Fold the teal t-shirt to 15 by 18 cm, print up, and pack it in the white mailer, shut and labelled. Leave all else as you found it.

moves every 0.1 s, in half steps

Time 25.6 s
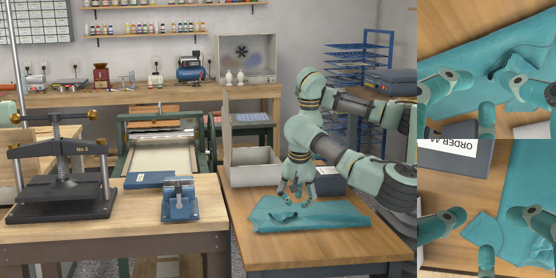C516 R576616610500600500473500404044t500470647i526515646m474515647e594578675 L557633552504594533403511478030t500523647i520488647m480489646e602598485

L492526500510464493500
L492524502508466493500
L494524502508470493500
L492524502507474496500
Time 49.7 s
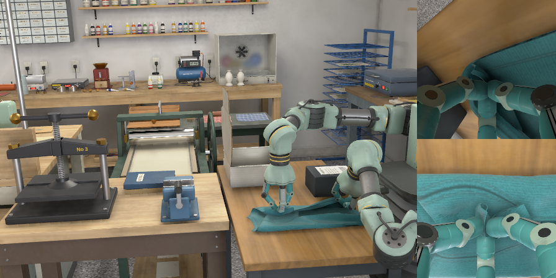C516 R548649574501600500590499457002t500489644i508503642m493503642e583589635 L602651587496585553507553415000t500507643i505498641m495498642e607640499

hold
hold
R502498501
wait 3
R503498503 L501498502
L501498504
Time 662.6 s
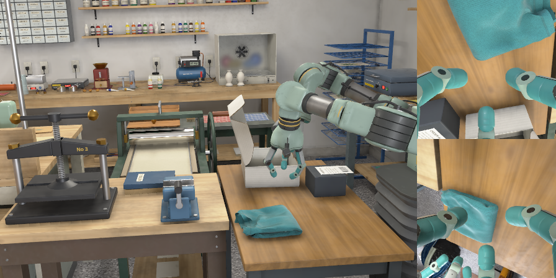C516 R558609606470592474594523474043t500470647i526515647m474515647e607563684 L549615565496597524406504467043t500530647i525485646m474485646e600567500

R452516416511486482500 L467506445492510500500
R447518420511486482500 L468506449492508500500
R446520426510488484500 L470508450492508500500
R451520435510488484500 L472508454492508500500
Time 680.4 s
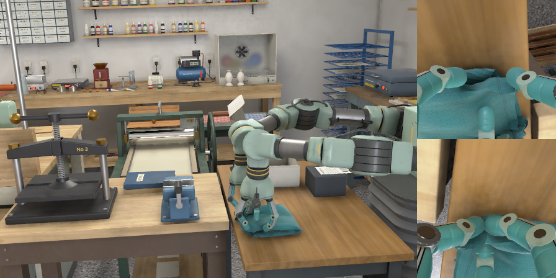C516 R522651575501599485598496482003t500489645i508502644m491504644e577586629 L527645543499599511408503460045t500531647i526485646m474485647e590583502

L509492495496492499500t500506500i505497500m495497500
L508496498496494499500
L508498500496494499500
L509498502
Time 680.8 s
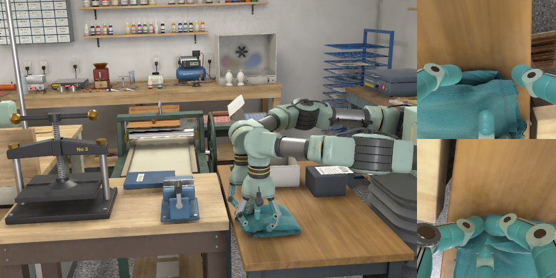C516 R522651575501599485598496482003t500489645i508502644m491504644e577586629 L528644542499600508410502457056t500536647i531482646m469482647e590582502

hold
L506496500498498501500
hold
hold
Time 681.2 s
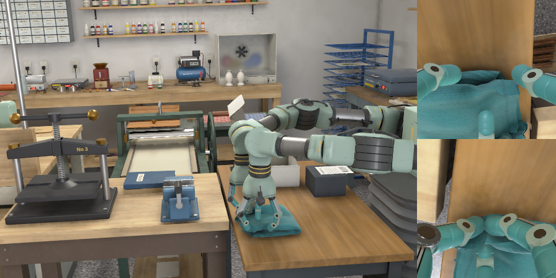C516 R522651575501599485598496482003t500489645i508502644m491504644e577586629 L529644542499600507410502456056t500536647i531482646m469482647e590581501

hold
L504502501
L504506501
L504512501
L504518501501500498500
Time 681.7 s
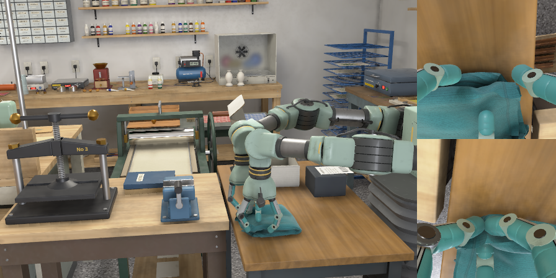C516 R522651575501599485598496482003t500489645i508502644m491504644e577586629 L529646542499600507410502456056t500536647i531482646m469482647e590582501

L504520501
L505522503
L505518503
L504514501
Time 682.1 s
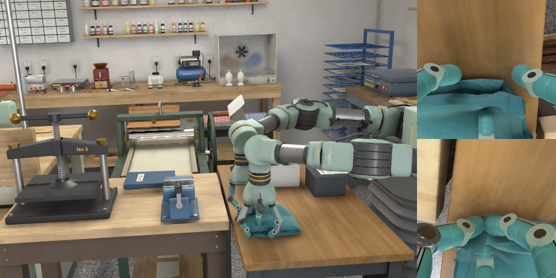C516 R522651575501599485598496482003t500489645i508502644m491504644e577586629 L529650543500600508410503456056t500536647i531482646m469482647e590585501

hold
hold
L504498501
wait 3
L502500501
L502504501
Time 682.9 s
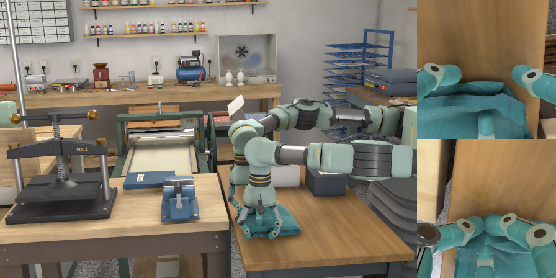C516 R522651575501599485598496482003t500489645i508502644m491504644e577586629 L529651542500600508410503456056t500536647i531482646m469482647e590585501

L502506501
L504506501
L504506501
L504506501
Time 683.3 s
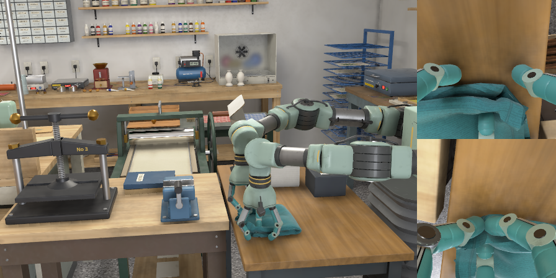C516 R522651575501599485598496482003t500489645i508502644m491504644e577586629 L529652543500600508410503456056t500536647i531482646m469482646e590586501

L502504501
Lt500499500
L503504503t500494499i493504499m506503499
L503504503t500496500i497502500m502501501
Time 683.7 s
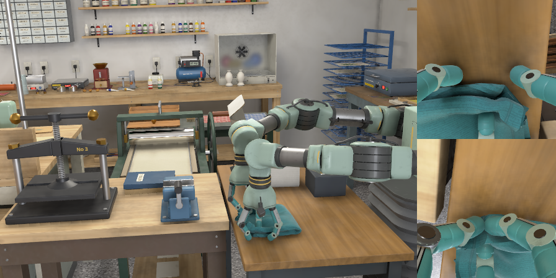C516 R522651575501599485598496482003t500489645i508502644m491504644e577586629 L529652543500600508410503456050t500533646i528484646m471483646e590586501

L503504503t500495499i494503499m506503499
L503504503t500488496i486508495m515509495
Lt500499500i499501500m501501500
L502504501t500494499i493504498m507505499
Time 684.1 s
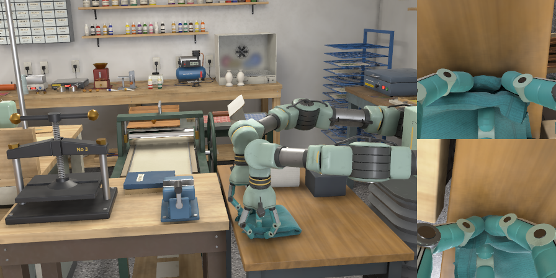C516 R522651575501599485598496482003t500489645i508502644m491504644e577586629 L529653544500600508410504456035t500526645i521488644m478487644e590587502

L502502501498498501500t500486496i484509493m516509494
Lt500477489i474515484m525515486
L502504501t500481491i478513487m523513487
L503502503t500492497i490505496m511506495
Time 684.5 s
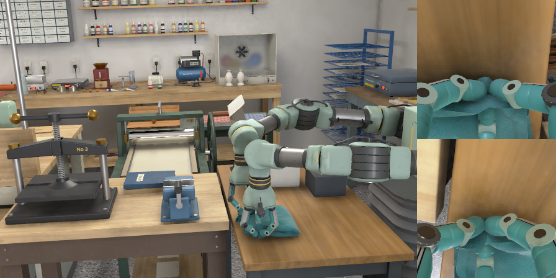C516 R522651575501599485598496482003t500489645i508502644m491504644e577586629 L529653544500600508411503455006t500512641i508496639m489495639e589587502

L503502503t500496500i495502500m506503499
L503502503
L503504503t500496499i496502499m505502499
Lt500497500i497501500m504501500
L502504506t500498500i498500501m502500501
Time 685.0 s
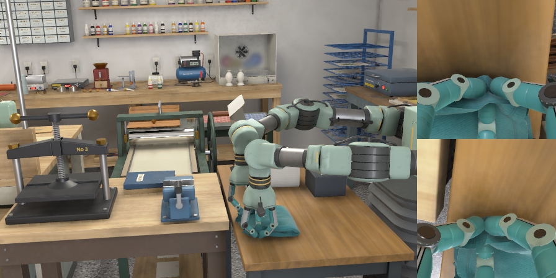C516 R522651575501599485598496482003t500489645i508502644m491504644e577586629 L529653545499600508411503455007t500513643i509496642m490495641e589587502

Lt500496499i496501499m504502500
Lt500489495i488506493m511506494
L504506505t500485492i483509489m516509490
Lt500482490i479511485m520511486
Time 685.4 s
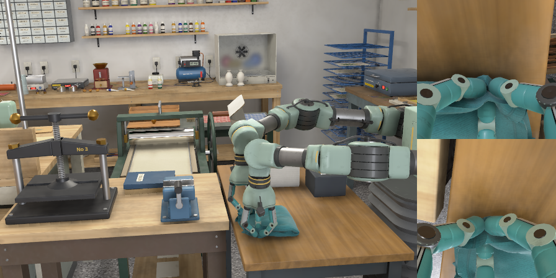C516 R522651575501599485598496482003t500489645i508502644m491504644e577587629 L529653545499600508411503455005t500512644i509496642m491495641e589587503

L504504505t500482489i478512484m521512485
L504504507t500482489
L504504507
L502504508
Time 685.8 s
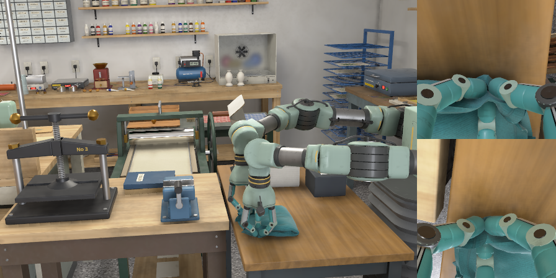C516 R522651575501599485598496482003t500489645i508502644m491504644e577587629 L529653546499600508411503455005t500511644i508496642m491495641e589587504

L502504508
hold
L504504505
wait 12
L505500503
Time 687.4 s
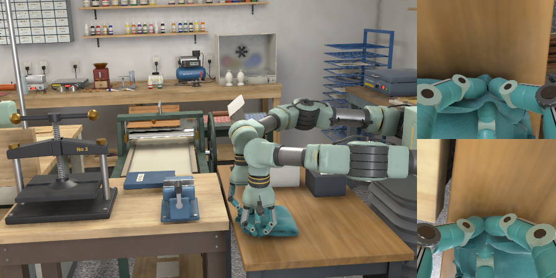C516 R522651575501599485598496482003t500489645i508502644m491504644e577586629 L529653546499600508411503455005t500511644i508496642m491495642e589587504

R504496501 L505496503500502500500
R504494501502500499500 L505490503
R504490501 L505484503
R506484500 L506476500
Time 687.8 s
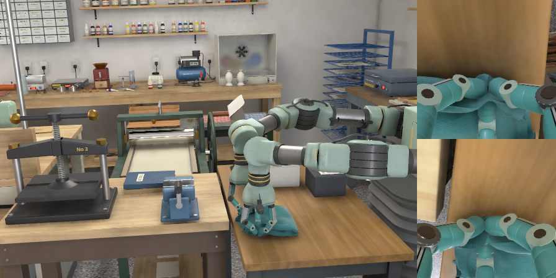C516 R522650575501599486598496482003t500489645i508502644m491504644e577586628 L529651547500600508410503456004t500511644i508496642m491495642e589586504

R509478502 L508468500
R511468501 L511462501t500482489
R511462503 L511458503
R513456502 L511458503
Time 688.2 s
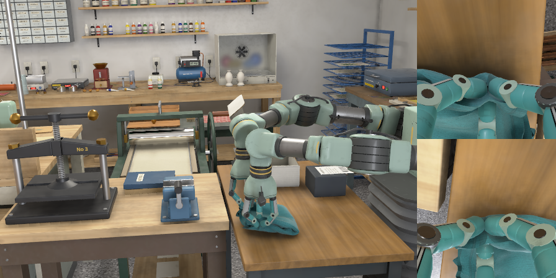C516 R523645575501599486598496482003t500489645i508502644m491504644e577583629 L530646547499600508410503456004t500511644i508496642m491495642e590583503

R513458502 L511460501
R511464501 L510468499
R509474502 L508476500
R507484502 L506486500
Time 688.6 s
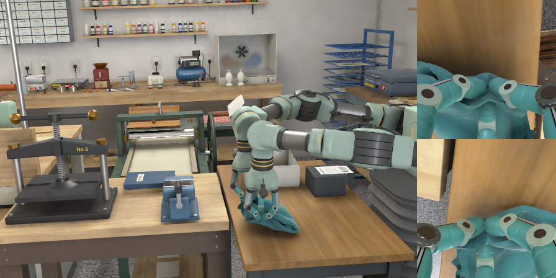C516 R524640575501599486598496482003t500489645i508502644m491504644e578579630 L531641547499600508410503456004t500511644i508496642m491495642e591579503

hold
hold
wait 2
R506492500 L506492500
R511486501 L510486499502502499500
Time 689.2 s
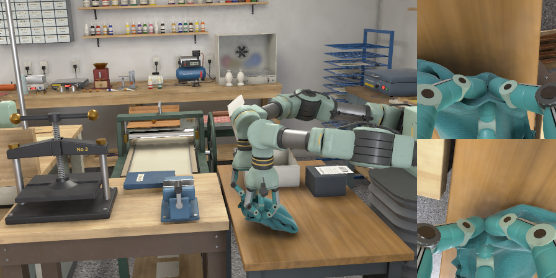C516 R525639575501599486598496482003t500489645i508502644m491504644e578579630 L532640547500600508410503456004t500511644i508496642m491495642e591578503

R515476502 L515474500502504499500
R522468504 L519466501502506501500
R526460505502502499500 L523458501502506501500
R530456503 L528456502502506501500
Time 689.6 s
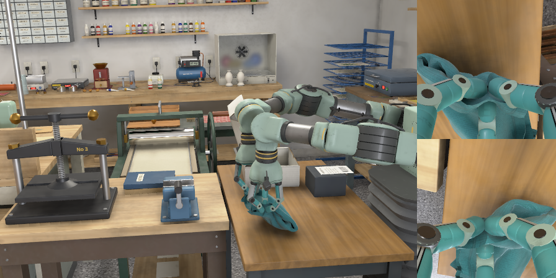C516 R528634576501599486598496482003t500489645i508502644m491504644e579575633 L534634547499600509409503459004t500511644i508496642m491495642e592576500

R532456503504500501500 L528456502502506501500
R533458505 L530458501502506501500
R535460506502500501500 L530460503501504502500
R537462505499500504500 L535464504499502504500
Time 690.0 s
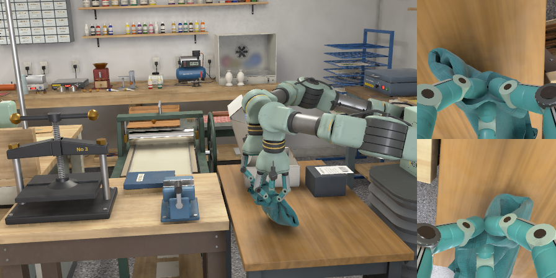C516 R533627577500599488598497482003t500489645i508502644m491504644e581569636 L539628547499599510408503461004t500511644i508496642m491495642e595571497

R543464506500500506500 L539466503500500506500
R545464505498500509500 L541468504500500508500
R547464504500500508500 L543470504500500508500
R543468506500502506500 L539472505500500508500
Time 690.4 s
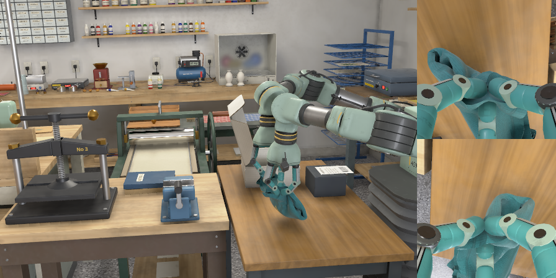C516 R540621577495599488598502482003t500489645i508502644m491504644e583564642 L546623548494599510408498461004t500511644i508496642m491495642e598567492

R535476504500502506500 L532478503
R526482503499500504500 L524484503499500502500
L513490502
R509494502
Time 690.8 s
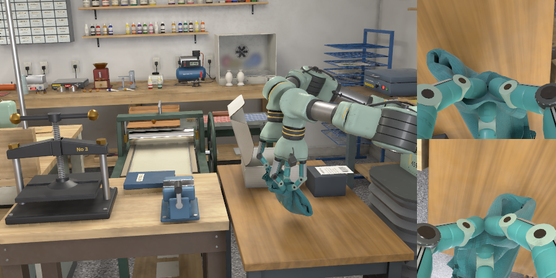C516 R544618578493599487598505481003t500489645i508502644m491504644e585562646 L549620549492599509408496461004t500511644i508496642m491495642e600565490

hold
hold
hold
L504496501501500502500
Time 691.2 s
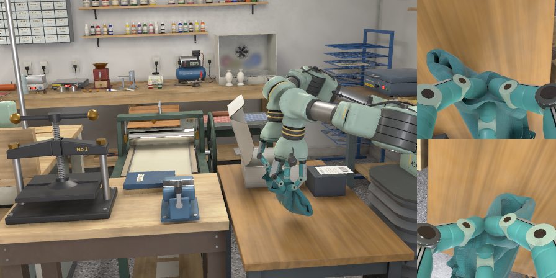C516 R544618578493599487598504481003t500489645i508502644m491504644e585562646 L549620549492599509408496461004t500511644i508496642m491496642e600565490

hold
hold
L502498499
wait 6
R507488502 L507488502
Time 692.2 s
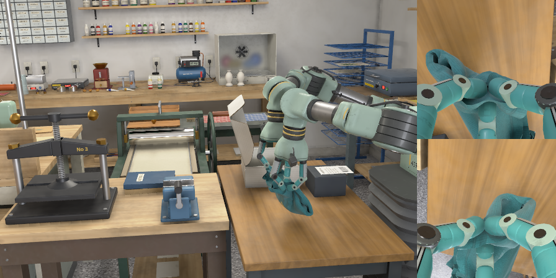C516 R544618578493599487598504481003t500489645i508502644m491504644e585562646 L549620549491599510408496461004t500511644i508496642m491496642e600565489

R512478505499500502500 L509478503501500502500
R519460507499500504500 L516462506500500506500
R526448509500500508500 L521450508500500508500
R528440510500500508500 L526440509498500509500
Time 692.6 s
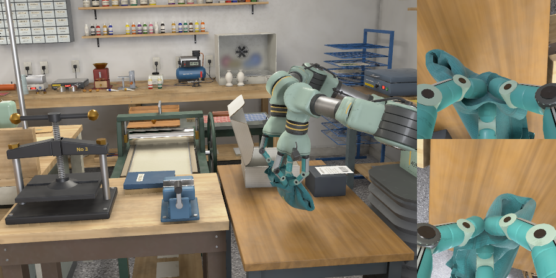C516 R546613579491599487598506481003t500489645i508502644m491504644e586558648 L551615549489599510408493461004t500511644i508496642m491496642e602562489

R528438510498500509500 L524438510498500509500
R526438511498502509500 L522436510499500511500
R524436511499502511500 L518438511499498511500
R522432512500502513500 L516434512500498513500
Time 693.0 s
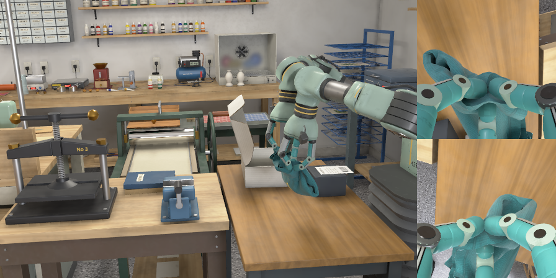C516 R550603580485598486597512481003t500489645i508502644m491504644e591552651 L554605551483598509409487461004t500511644i508496642m491496642e605556489

R522430512500500513500 L516430512500500513500
R521432513500500513500 L516432512500500513500
R520438511500500513500 L516436512500500513500
R515450508499500511500 L513450509499500511500
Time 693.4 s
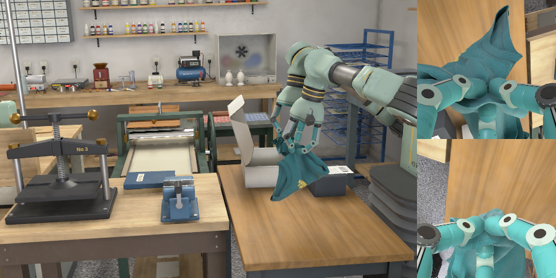C516 R553592583478596486596519480003t500489645i508502644m491503644e596546654 L556594553475597508410481461004t500511644i508496642m491496642e609549490

R511462507498500509500 L508464506500500508500
R507478504 L505480503499500504500
L502490501
hold
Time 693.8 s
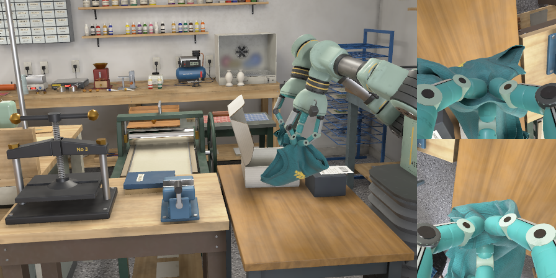C516 R555587583474595485595523480003t500489645i508502644m491503644e598543655 L557589554472596508411477461004t500511644i508496642m491496642e610547491

hold
hold
hold
Lm521511485
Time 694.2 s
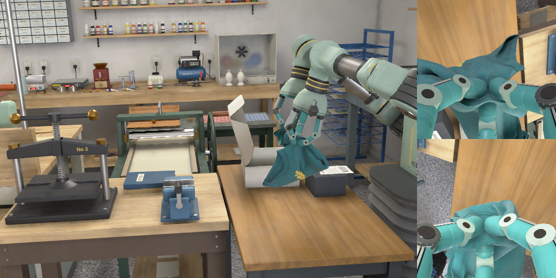C516 R555587583474595485595523480003t500489645i508502644m491503644e598543655 L557589554472596508411477461004t500511644i508496642m491496642e610547491

hold
B500499500
B499494500
Lt500481489 B498486500
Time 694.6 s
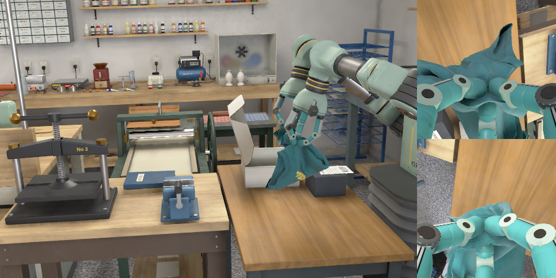C516 R555587584474596486595523480003t500489645i508502644m491503644e598543656 L557589554472596508411477461004t500511644i508496642m491496642e610547492

B497475500
Li478512484 B497465500
Lm522512484 B496456499
Lt500481488 B495448499
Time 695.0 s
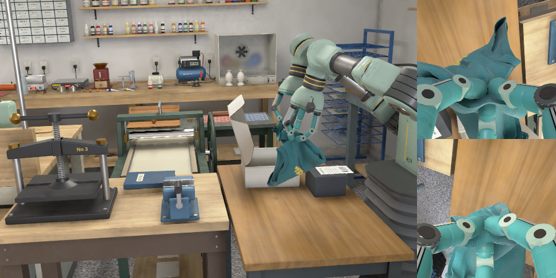C516 R555587597474595486595523480003t500489645i508502644m491503644e598543670 L557589568472596508411477461004t500511644i508496642m491495642e610546505

B494441499
Li477512483 B493436500
B493433500
B492430499
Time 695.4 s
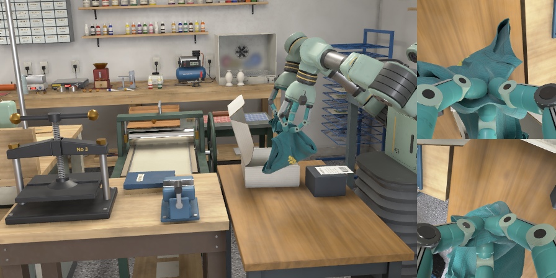C516 R555587623474595485595523480003t500489645i508502644m491503644e599543695 L557589594472596508411477461004t500511644i508496642m491496642e611547531

B492429499
B492430499
B493432499
B494436499
